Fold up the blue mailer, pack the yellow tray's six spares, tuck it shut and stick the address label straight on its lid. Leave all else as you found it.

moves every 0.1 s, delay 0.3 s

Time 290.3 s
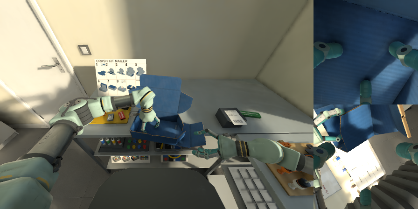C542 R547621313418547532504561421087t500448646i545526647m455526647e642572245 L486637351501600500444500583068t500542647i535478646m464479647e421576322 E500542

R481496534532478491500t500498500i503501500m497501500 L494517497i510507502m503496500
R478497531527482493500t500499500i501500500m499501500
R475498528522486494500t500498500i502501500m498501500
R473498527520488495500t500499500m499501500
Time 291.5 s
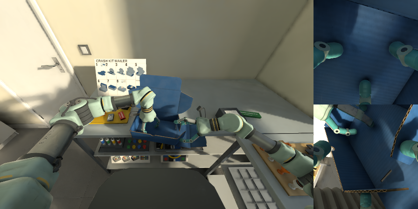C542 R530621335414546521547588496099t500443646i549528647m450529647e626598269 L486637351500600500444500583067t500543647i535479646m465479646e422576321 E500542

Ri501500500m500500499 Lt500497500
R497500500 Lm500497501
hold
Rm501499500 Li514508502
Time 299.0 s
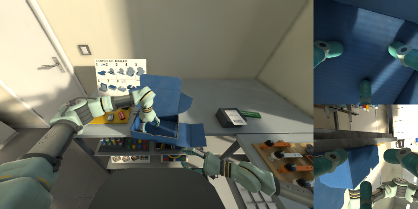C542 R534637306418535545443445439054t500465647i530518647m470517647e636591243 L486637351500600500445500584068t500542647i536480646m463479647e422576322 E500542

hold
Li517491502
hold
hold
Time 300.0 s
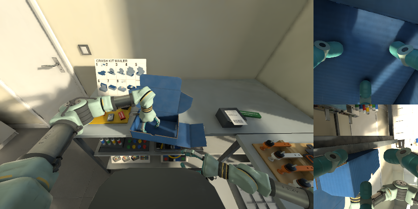C542 R534641305418535545443445439054t500465647i530518647m470518647e636592243 L486637351501600500445501584069t500543646i536479646m463478646e422576322 E500542

Lt500501501
R499500501
R500500505
R501499511 Lt500501500i518491502
R502499517
R502499521
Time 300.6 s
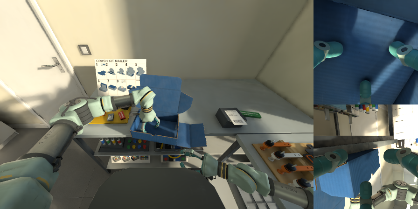C542 R534641306418535545443445439054t500465647i530518647m470518647e635593243 L486637351500600500445500584068t500543647i536479646m463478646e422576322 E500542

R503499523 Lm496503501
R503497521
R502493515
R501489508501500498500t500499500i501500500m499500500 Li519490502
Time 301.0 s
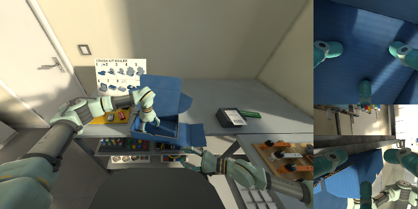C542 R535641311418535545443445439054t500465647i530518647m470518647e636591248 L486637351500600500446500584069t500543647i536479646m463478646e422576322 E500542

R500487502503498496500
R499487499506497494500t500498500i502501500m498501500 Lt500500501
R499489498508496492500
R498491497509495491500t500498500i502501500m498501500
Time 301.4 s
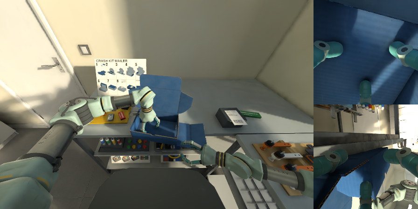C542 R536639316418535545443445439054t500465647i530518647m470518647e636587254 L486637351500600500446500584069t500543647i536479646m463478646e422576321 E500542

R499492497512493489500
R499492496515490487500t500498500i502501500m498501500 Lm497504501
R499493496517489486500t500498500 Lt500500499
R499493496519487485500t500498500m498501500
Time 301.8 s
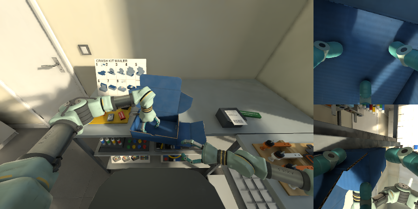C542 R537636316419538545441455433058t500462647i532518647m468518647e637586253 L486637351500600500445500584068t500542647i536479646m463478647e422576322 E500542

R500495496523483484500i501501500
R501496497527479483500t500499500i501501500m499501500
R502497498530477482500 Lt500500501
R503498501532476483500t500499500i502501500m498501500 Li519490502
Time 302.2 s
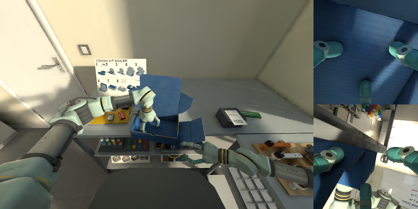C542 R537634315420543543445478419063t500459647i534519647m466519647e638582255 L486637351501600500446501584068t500542646i536479646m463479647e422576321 E500542

R504499504535474483500t500499499
R504500508537473485500t500498499i502501500m498501500
R503501511539472485500
R503500514539472486500t500495500i503502500m497502500 Lt500499500
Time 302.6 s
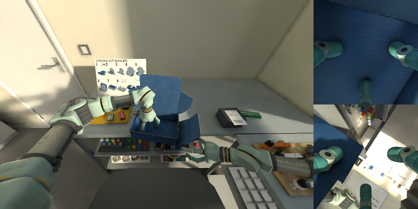C542 R537634314419546538463512408065t500458647i535520647m465520647e638573261 L486637351501600499446501584068t500542646i536479646m463479647e422576321 E500542

R503496520539472487500
R503492525539473488500t500493501i503502500m497502500
R500488530539474489500t500493501
R496486529536477491500t500490501i504502500m496502500
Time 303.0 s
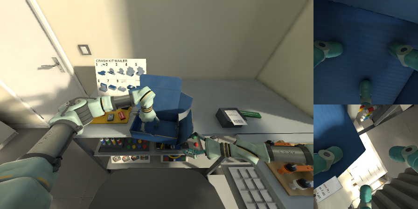C542 R539634317416545531503560420069t500458646i537521647m463521647e636564271 L486637351500600500446500584068t500542647i536479646m463479647e422576321 E500542

R491483527529481493500t500491500
R486482524522486494500t500491500i505503500m495503500
R483482523518488495500t500493500e486487524 Lm497504501
R481485520515490496500t500493500i505503500m496503500e484488523
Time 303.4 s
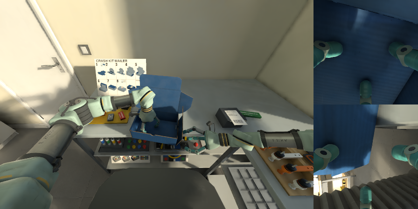C542 R540631326413544524533586461078t500451647i540523647m460523647e632559279 L486637351500600500446501584068t500542647i536479646m463479647e421576321 E500542

R483490514510493496500i503502500m497502500e485490521
R485495508505497497500t500496500i504502500m496502500e488493516
R487497505503499497500t500498500e491492512
R487497504502499497500t500498500i503502500m496502500
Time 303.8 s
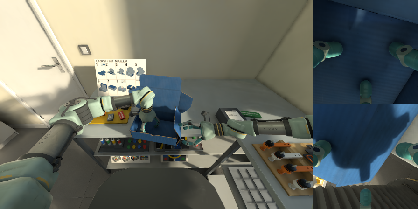C542 R535625334412543521542590490092t500442647i545526647m455526647e628555286 L486637351501600500446501584068t500542647i536479646m463479647e421576321 E500542

R487497504502499497500 Lm498504501
R488498503t500500499i502501500
hold
R495499500500500499500t500502500
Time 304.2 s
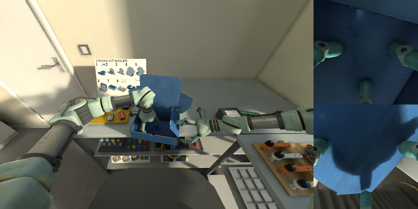C542 R531624336413545520545589496100t500438647i549528647m451528647e624552291 L486637351501600500446501584068t500542647i536479646m463479647e422576321 E500542

hold
Rt500502501
Rt500502501 Li519490502
Rt500503500
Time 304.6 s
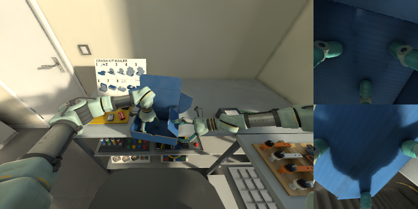C542 R529623337414546520547588497103t500438646i550530647m449530647e623551293 L486637351501600500446501584068t500542647i537479646m463479647e421576321 E500542

R497500500i501498500m500499500
hold
R495501500500500499500t500504500i496496500m504496500
R493503500499501497500t500510500i488492500m511492500
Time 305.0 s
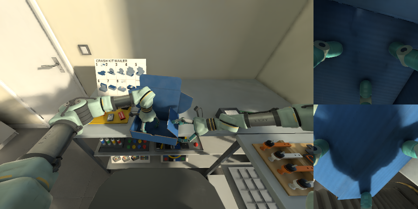C542 R529623337414547520548588497102t500441646i550530647m450530647e622551293 L486637351501600500446501584068t500542647i537479646m463479647e421576321 E500542

R491505500499501494500t500516500i480488499m520488499
R490506501500501493500t500516499i479488498m522488498
R490506502501501492500i485490498
R491506503502500491500t500503500i497496500m505495500e484487515 Li516488501m495501501
R492506504502499489500t500501500i502499500m500497500e481483517
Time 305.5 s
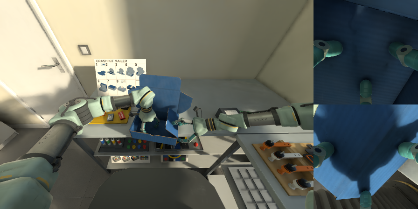C542 R528624337416550520550586496087t500449646i543526647m455527646e621550294 L485637351500600500445501584068t500542647i538480647m465480647e421576321 E500542

R493507505502499488500i503500501m498499501e480482517 Li514487502m494500501
R493507505502499487500t500495501i511504502m492503502 Li513487502m493500501
R494506505503500487500t500498501i507501502m495501502 Li512487502m493499501
R494505505503499487500t500498501i509501502m494502501 Lm492499501
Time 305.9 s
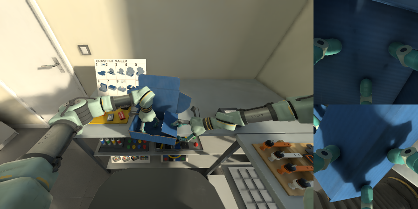C542 R527626338422558522559580497068t500454646i533521645m465522645e617544298 L485637351500600500445500584067t500542647i540480646m466481646e421576322 E500542

R496504504503500488500t500499500i504498501m499499500 Li511488502
R496503504502500488500t500506499i495493499m507496499e483488511 Li511488502
R497503502500500489500t500508499i492492499m509495499e484489510 Lt500502501i510488503m492498502
R497503501499500490500
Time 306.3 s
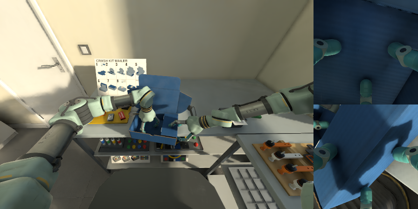C542 R527628339431569523571571500080t500450647i539526646m459524647e612539302 L485637351500600499446501584068t500541646i540479646m465480646e422576321 E500542

R497503500498501490500t500507500i492492499m506496499 Li509488503
R497503499497503488500t500507500i492492499m505496499e480489511 Li509488502
R496504498496505483500m504497499e474489514 Lt500503500i508488502m492497501
R495505497495507479500e469491517
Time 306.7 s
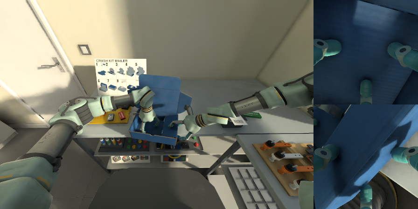C542 R527630340441577524579561500072t500453646i537524646m465521646e607535305 L485637351500600499446500584068t500541647i539479647m464480646e422575321 E500542

R494506496495508476500e463493520 Li507488502
R495507496495508476500e461494520 Lm492496502
R496507497495507477500t500507499i495496499m504497500e457497520 Li507488502m493496502
R497507499495505477500t500507499e456498519 Lt500503501
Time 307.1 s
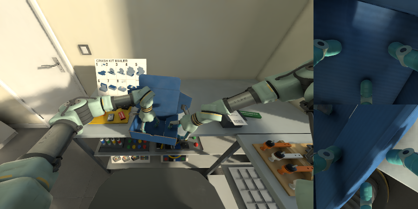C542 R527631340456587524589546494060t500457646i531520646m470518645e600531309 L485637351500600499446501584068t500541646i539479647m464480646e422575321 E500542

R498507500495504478500t500507499i496497499m504497500e455501518 Li506489502
R498507500496504480500t500506499i496497499m504497499e460503515 Lm493496502
R499506499497504484500t500505500i496497500e466506512
R499504499498502489500t500505499i495497499m504497499e478506508 Li505489502
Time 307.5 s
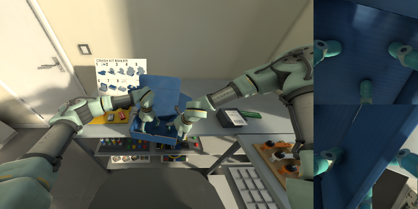C542 R527633339483596521597520484052t500461646i527516645m472517645e587529315 L486637351500600499446501584069t500542646i538478647m463480646e422576321 E500542

R501503500499501493500t500506499i495496499m505496499e490507505 Lm493495502
Rt500507499i494495498m506495499
R502502500t500507499i493495498m507495498e504512502 Li504490502
R501501500t500507499i492495498m507495498e507511501
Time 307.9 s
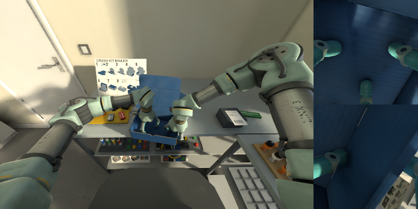C542 R527635338504598517598500480043t500466645i523514645m476515644e576530319 L486637351500600499446501584069t500542647i538478647m463480647e422576321 E500542

R502502499t500508498i492494497m507494497e508513501
Rt500510498i492493497m508494497e508509500 Lt500503500i503490502
R502501499500500501500t500512497m508493497 Lm494494501
R502499499500500502500t500513496i493492496e509509499
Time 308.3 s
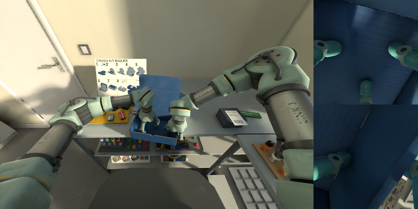C542 R527636338507598517598497480033t500470645i518512644m481512644e577532320 L486637351500600500446501584069t500542647i538478647m463480647e422576321 E500542

R502498499500500503500t500514495i492492495m506492496
R502496499500499504500t500515495i490490494m508490495 Li503491502
R502495499500499504500t500516495i490489494m509490495
R501493499501499504500t500518494m509490495 Li502491502
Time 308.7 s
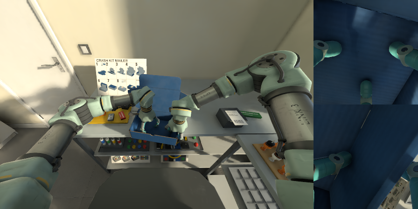C542 R528635338505598517598498480028t500472645i515511644m485511644e580534320 L486637351500600499445501584070t500543646i538478647m463479646e422575321 E500542

R501492499501499505500t500520492i491489494m509489495 Lt500502501i502492502
R501491500501499505500t500522491i490488493m509489494 Lm495495502
R501491500501499505500t500522491i490487493m510487493 Li501492502
Rt500523490i491486493
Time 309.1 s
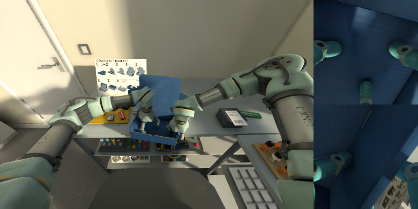C542 R528635338501599517598503481023t500472646i512509643m488509643e584536318 L485637351500600499445501584070t500542646i538478646m463479646e422576321 E500542

R500494500501500502500t500523489i491485492m510486491 Lm496494502
Rt500523489i489484491m511485491 Li501493502
Rt500522489i488484490m512485490 Li500493502
Rt500517491i487485488m514486489
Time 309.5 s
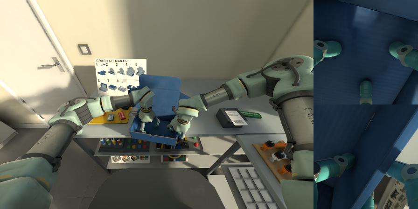C542 R528633338495598518598508482014t500477645i508508642m491508643e588536317 L485637351500600500445500584070t500542647i538478646m463479646e422576321 E500542

Rt500519490i485484487m515485488
R497497500500500499500t500520489i484483486m516484487
R497499500500500497500t500521487i483483484m517483485 Li499493502
R497501500499500496500 Lt500501500m496494502
R498502500499500495500 Li498494502
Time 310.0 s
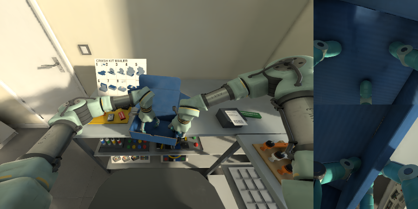C542 R529633338495598518598508482005t500485643i506506642m493506642e588536316 L485637351500600500445500584070t500543647i538478646m463479646e422576321 E500542

R498501500499500496500t500518490i486484487m514485488 Lm497494502
R498499500499500496500t500515492i488487489m512488490 Lt500501501i498494503
R498494500t500508497i494493496m505493496
R498489500t500500499i499500500m501500500 Li497494502m497494502
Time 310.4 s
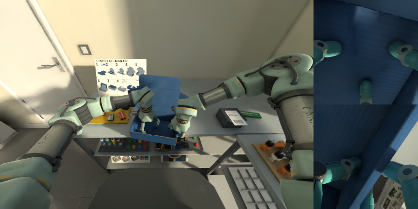C542 R529633338499598518598504481004t500486644i505505643m494506643e585535318 L485637351500600500445500584070t500543647i538478646m463479646e422576321 E500542

R498481500t500499500i501501500m499501500
R499474499500500501500t500500499i500499499m501499499 Lt500501500i497495502
R500468498500500502500i500498499m501498499
R501463497501499503500m501498499 Li496495502
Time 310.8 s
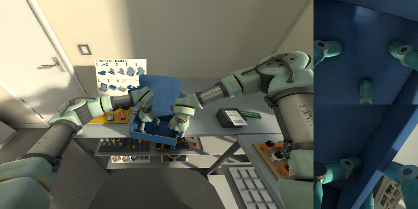C542 R529632338503599517598500481006t500485644i506506644m493506644e583534318 L485637351500600499445501584070t500542647i538478647m463479647e422576321 E500542

R505466497501499503500t500493501i509503500m492502500 Lm498494502
R511476496500499503500t500489502i514504501m487504501 Lt500501500
R513492496t500492502i512505502m488504502 Lt500499500
R510506498t500498501i507503502m493503502 Lt500499500
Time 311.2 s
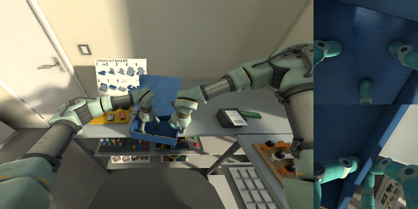C542 R528622338501598518598503481009t500484644i507508644m492508644e586527315 L485637351500600499445501584070t500543647i538478647m463479647e422576321 E500542

R504514499500500500500t500501501i503501502 Li496495501m498493501
R501515500m499501501 Li495496501
R500512500e496506504
R501510499 Lm499494501
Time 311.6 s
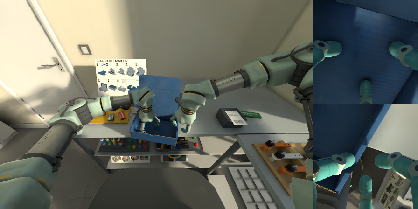C542 R532617337498598518598506482031t500475646i520512645m480511645e592524311 L485637351501600499445501584070t500543647i538478647m463479647e422576321 E500542

R502508499
hold
Rt500504499
Li494497501m500494501
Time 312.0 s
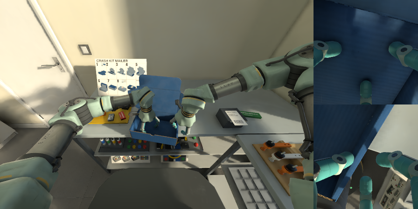C542 R532621337498598518598506483034t500473647i521512647m479512646e592527313 L486637351501600500445501584070t500542647i537478646m463479647e422576321 E500542

Rt500505499
hold
Rt500506498 L500514496i494498502
L500510496
R502493496t500506498 L504505499502497500500i493498502
R503481489m499500500 L509500503505493499500i494498501m501494501
R506469481499505500500 L516497509509489497500i494499501m502495501
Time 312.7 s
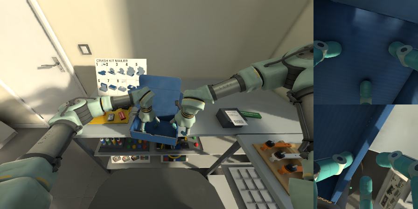C542 R532622337497598518598506483034t500474647i521512647m479512646e591527313 L486637351500600500445500584070t500542647i537478646m462479646e422576321 E500542

R508462473499511502500i501501500 L520494513512486496500m501499501
R510466475498521503500t500497500i502501500m499501500 L522493515514484495500i494500500m501504499
R512474482497529505500t500496501i501500500m500500501 L523492516514483495500m500505499
R514482491496535505500t500494501i502501500m498501500 L518493517511485496500i502502499m500504499e513498503
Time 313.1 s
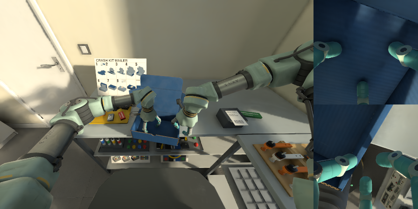C542 R533615332498598518598506480031t500479646i521512647m478512646e593523310 L488636352501600504439497579070t500542647i536477648m463473648e423576320 E500542

R514487496496537505500t500497501i501501500m499500500 L511495519i504502499m500502500e513490505
R514488498496538505500t500496500i503502500m497502500 L502498525503494499500i505501499m500501500e513487506
R513489498496538505500t500499500i501501500m499501500 L497499532501494500500e514492504
R513489498496538504500t500497500i503502500m497502500 L496498538501493500500i502500500
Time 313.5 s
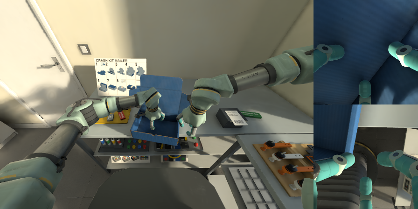C542 R537607327498599515585510448036t500474646i523513647m477513647e599519304 L495634358504598519425490565066t500542647i532478647m464478647e427577321 E500542

R513489498497538504500t500499500i501500500m499501500e511500491 L496498540500492500500
R513489498497538503500t500497500i503501500m497502500e510499491 L495499541500492500500
R513489498497538503500t500499500i501500500m499500500e510500491 L495499541500492500500
R513488497496538503500t500497500i503502500m497501500e510501492 L496499538501493500500
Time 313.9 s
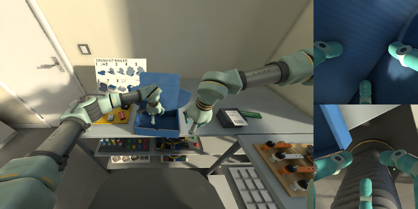C542 R542603326498599511553510416042t500471647i525515647m475515647e605520300 L495634370503598520420490559068t500542647i536479647m464479647e431574323 E500542

R513488498496538503500t500499500i500501500m499500500 L496498533501494500500
R513488498497538502500t500497500i503502500m497502500 L497498526501495500500
R513489498497538502500t500499500i501500500m500501500 L497498519501496500500
R513489497497538501500t500496500i503502500m497502500 L498499512
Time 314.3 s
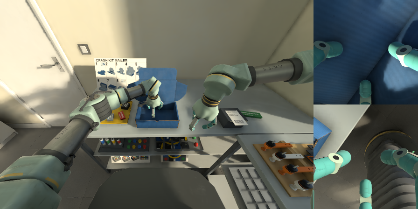C542 R546600325499600508509508401047t500469647i528516647m472516647e609519296 L494634384501598520415490552068t500542647i536479647m464479647e440572324 E500542

R513489498497538501500t500499500i501500500m499500500
R513488498497538501500t500497500i503502500m497502500
R513488498497538501500t500499500i501501500m499500500e506499492
R512489498497534500500t500497500i502502500m498502500
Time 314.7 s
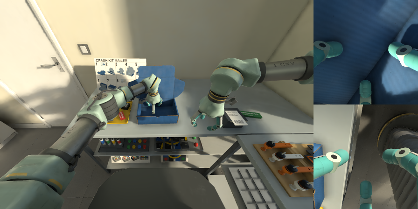C542 R551596325499600504464504407052t500466647i530517647m470517647e613520293 L493634391500598521413490548068t500542647i536479647m464479647e448571324 E500542

R509492498497528500500
R506494498498518500500
R502497498499509500500i501500500m499500500
hold
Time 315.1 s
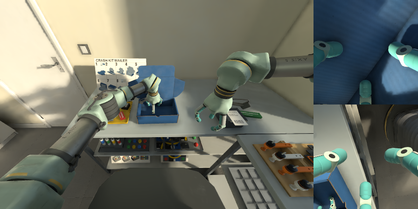C542 R556592325499600501428500431057t500463647i532518647m469518647e616519289 L493634391500598521413489548068t500542647i536479647m464479647e448571324 E500542

hold
hold
hold
L498498498
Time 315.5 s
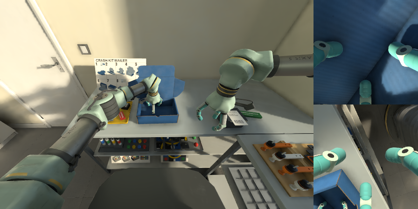C542 R557592324499600500420499440059t500462647i532519647m468519647e616519288 L493634391500598521413489548068t500542647i536479647m464479647e448571324 E500542

R499498498 L497498498
hold
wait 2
L499492496
L499482495
